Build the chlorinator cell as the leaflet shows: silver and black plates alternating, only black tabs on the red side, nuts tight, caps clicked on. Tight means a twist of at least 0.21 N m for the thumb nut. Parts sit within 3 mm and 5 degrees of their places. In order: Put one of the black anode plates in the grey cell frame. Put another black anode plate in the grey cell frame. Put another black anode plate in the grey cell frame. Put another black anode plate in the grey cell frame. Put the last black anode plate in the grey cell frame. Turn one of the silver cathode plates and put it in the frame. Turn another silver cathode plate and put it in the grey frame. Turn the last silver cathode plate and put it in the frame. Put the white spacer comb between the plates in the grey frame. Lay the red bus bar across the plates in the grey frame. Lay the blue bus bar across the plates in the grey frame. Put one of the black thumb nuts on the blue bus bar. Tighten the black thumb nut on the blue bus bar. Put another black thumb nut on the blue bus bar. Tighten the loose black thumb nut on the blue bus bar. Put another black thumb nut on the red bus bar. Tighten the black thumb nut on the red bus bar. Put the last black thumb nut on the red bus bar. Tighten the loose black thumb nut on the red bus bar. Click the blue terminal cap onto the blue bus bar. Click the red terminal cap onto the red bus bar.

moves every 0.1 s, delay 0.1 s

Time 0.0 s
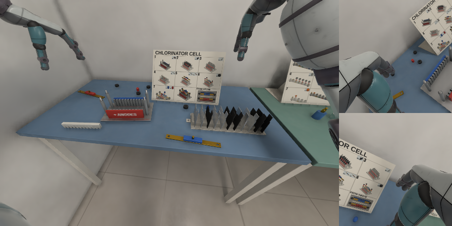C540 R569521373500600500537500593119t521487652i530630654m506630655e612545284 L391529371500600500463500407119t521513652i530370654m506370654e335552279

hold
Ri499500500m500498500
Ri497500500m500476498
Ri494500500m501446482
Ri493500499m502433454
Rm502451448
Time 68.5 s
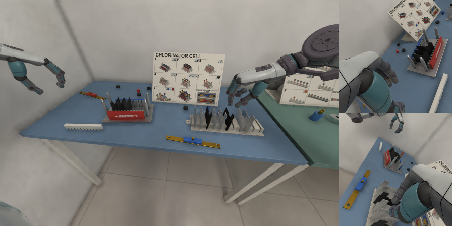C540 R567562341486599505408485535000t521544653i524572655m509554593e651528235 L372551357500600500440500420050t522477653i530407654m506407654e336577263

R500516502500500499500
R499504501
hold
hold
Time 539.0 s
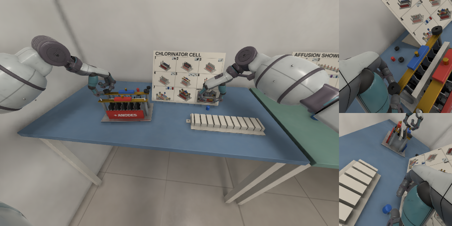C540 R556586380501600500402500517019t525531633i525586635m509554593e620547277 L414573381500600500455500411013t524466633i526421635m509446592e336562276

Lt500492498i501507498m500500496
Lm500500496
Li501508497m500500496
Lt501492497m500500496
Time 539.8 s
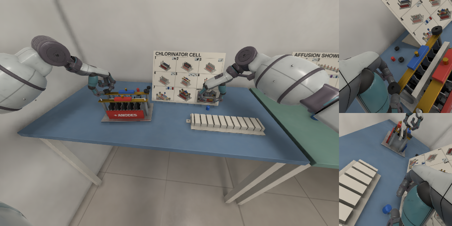C540 R556586381501600500402500517019t525531633i525586635m509554593e620547277 L414573381500600500455500411011t524465633i526421635m509446582e336562276

hold
Lm500498499
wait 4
Li501507497m500500501
Lt500500499i500498499m500500502
Lt500503500i500495500m500500503
Lm500500503
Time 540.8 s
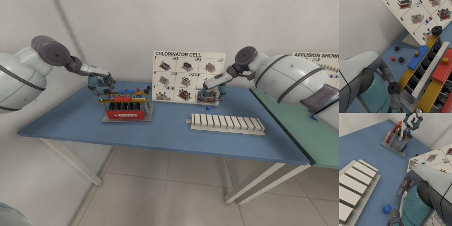C540 R556586381501600500402500517019t525531633i525586635m509554593e620547277 L414573381500600500455500411012t524465633i526421635m509444580e336562276

Lm500500503
Lm500500503
hold
Lt500497499i500503499m500500502
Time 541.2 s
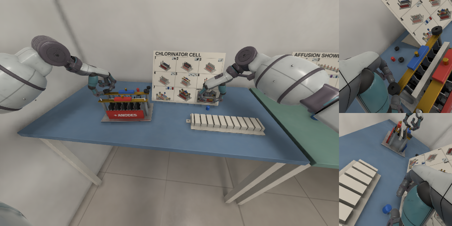C540 R556586381501600500402500517019t525531633i525586635m509554593e620547277 L414573381500600500455500411017t524468633i526416635m509444584e336562276

Lt501493498i501508498
Lt501489497i501512497
Lt499489497i502512497m500500501
Lt498489497
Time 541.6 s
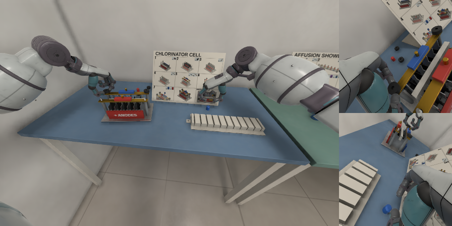C540 R556586381501600500402500517019t525531633i525586635m509554593e620547277 L414573381500600500455500411012t524465633i526421634m509444586e336562276

Lt497489497i503510497m500500501
Lt498489496i504510496
Lt497488496i504511496m500500501
Lt497487497i504512496
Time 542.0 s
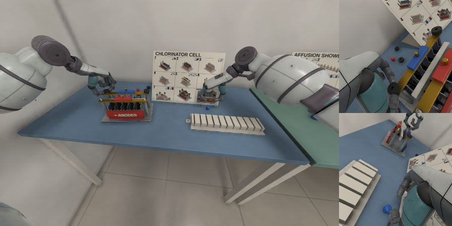C540 R556586381501600500402500517019t525531633i525586635m509554593e620547277 L414573381500600500455500411011t520464633i530422635m509444587e336562276

Lt497487497i503512496
Lt499486497i502512496
Lt500487497i500512496
Lt497498500i503503500
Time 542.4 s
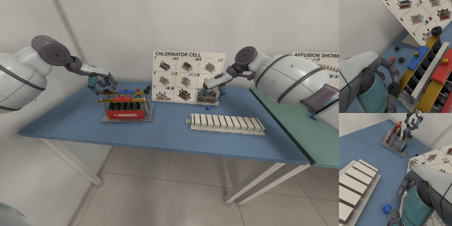C540 R556586381501600500402500517019t525531633i525586635m509554593e620547277 L414573381500600500455500411005t512460633i538425635m509444587e336562276

Lt496501500i503500500
Lt496503500i503497500
Lt499504499i501496499
Lt505505500i495494500
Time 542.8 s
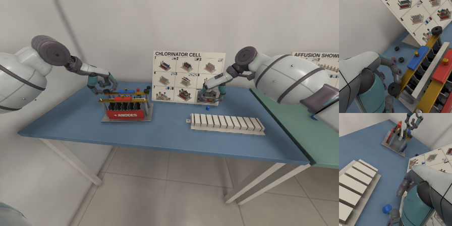C540 R556586381501600500402500517019t525531633i525586635m509554593e620547277 L414573381500600500455500411006t508461634i542425635m509444587e336562276

Lt512506500i489493500
Lt515505500i486494500
Lt512502500i490499500
Lt506496499i495505499
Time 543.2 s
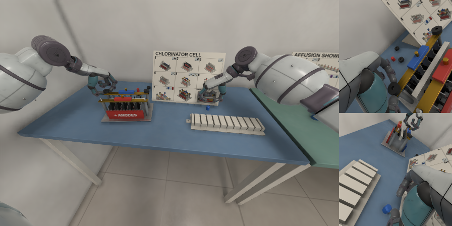C540 R556586380501600500402500517019t525531633i525586635m509554593e620547277 L414573381500600500455500411016t521467633i529417635m509444587e336562276

Lt502491498i499511498
Lt501488497i501512497
L500500500t499490497i502511496
Lt498490497
Lt497489496i503510496
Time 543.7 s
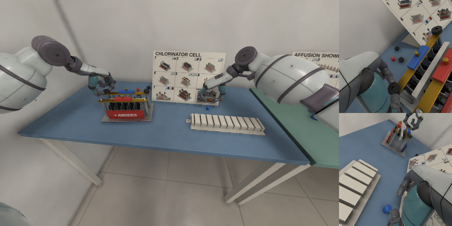C540 R556586381501600500402500517019t525531633i525586635m509554593e620547277 L414573381500600500455500411012t524465633i526421635m509444587e336562276

Lt496489496i504511496
Lt496488496i505512495
Lt496487496i504513495
Lt497486496i503514495
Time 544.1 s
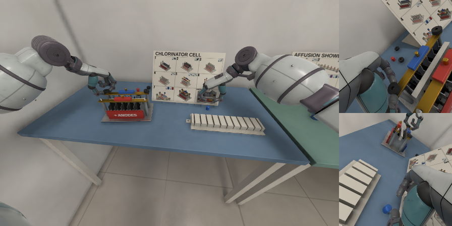C540 R556586381501600500402500517019t525531633i525586635m509554593e620547277 L414573381500600500455500410010t519463633i531421636m509444587e336562276

Lt499488497i501514495
Lt501490498
Lt496504501i503503499
Lt494508501i504499499
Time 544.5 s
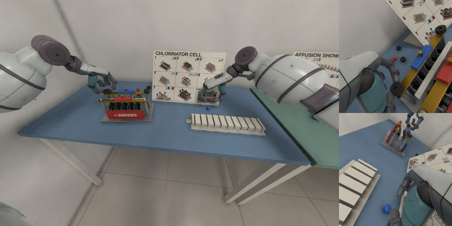C540 R556587380501600500402501517019t525531633i525586635m509554593e621547276 L413573382500600500456500410000t512454632i538424636m509444587e336561276

hold
Lt502507501i498498499
Lt510506501i491497499
Lt515505500i486497499
